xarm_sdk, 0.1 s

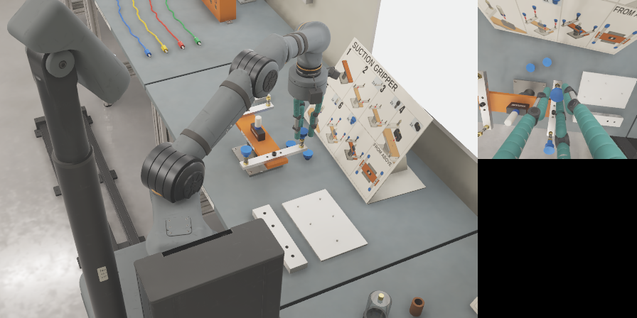R 441 -495 160, 0 0 -100, -65 -76 0, 29. Base. Camera -695 229 1273, 67 -31 -67, -42 -91 0
arm.set_servo_cartesian([441.4, -494.9, 160.3, 179.9, -0.1, -40.3])
arm.set_gripper_position(195)
base.move(0.0, 0.0, 0.0)

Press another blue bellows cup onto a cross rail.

arm.set_servo_cartesian([442.3, -495.3, 160.3, 179.9, -0.1, -39.8])
arm.set_gripper_position(129)
